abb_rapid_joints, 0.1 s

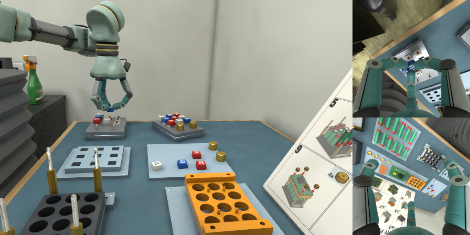R joints 120 54 -89 105 -119 140 93, 419 -292 1076, 0 0 -100, 0 100 0, 142, tips 0 -82 147, 71 41 147, -71 41 147. L joints 74 54 -70 132 -137 126 31, 369 235 853, 0 0 -100, 100 -1 0, 16, tips 0 15 132, 14 -8 132, -14 -8 132. Torso joints 266. Camera 456 -429 1025, 15 95 -28, 99 -15 4
T_ROB_R: MoveAbsJ [120.2,53.5,-89.2,105.5,-118.8,139.6,92.6], vmax, fine, tool0;
T_ROB_R: g_MoveTo 142.1;
T_ROB_R: Set_thumb [0.0,-81.8,146.7];
T_ROB_R: Set_index [70.7,40.7,146.7];
T_ROB_R: Set_middle [-70.7,40.7,146.7];
T_ROB_L: MoveAbsJ [74.4,53.6,-70.1,132.3,-137.0,126.4,31.3], vmax, fine, tool0;
T_ROB_L: g_MoveTo 15.6;
T_ROB_L: Set_thumb [0.0,15.4,131.9];
T_ROB_L: Set_index [14.0,-8.1,132.0];
T_ROB_L: Set_middle [-13.7,-7.8,132.1];
Set_torso [266.0];

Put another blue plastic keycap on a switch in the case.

T_ROB_L: MoveAbsJ [73.3,55.3,-70.0,133.1,-137.2,125.5,31.5], vmax, fine, tool0;
T_ROB_L: g_MoveTo 0.7;
T_ROB_L: Set_thumb [0.0,12.7,130.6];
T_ROB_L: Set_index [9.2,-5.8,128.9];
T_ROB_L: Set_middle [-9.6,-5.7,129.2];
